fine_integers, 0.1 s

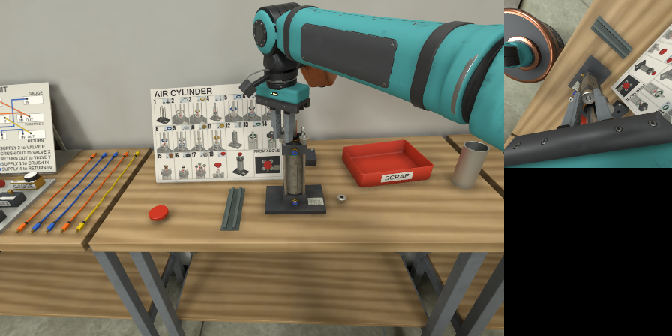R 561 169 226, 0 0 -100, 80 60 0, 22. Base. Camera -18 317 539, 83 -10 -56, -17 -98 -9
56128,16921,22599,14090,28071,5,2239,0,0,0

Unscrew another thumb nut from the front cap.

56017,16797,22578,6687,30699,-9,1657,4,-1,-1
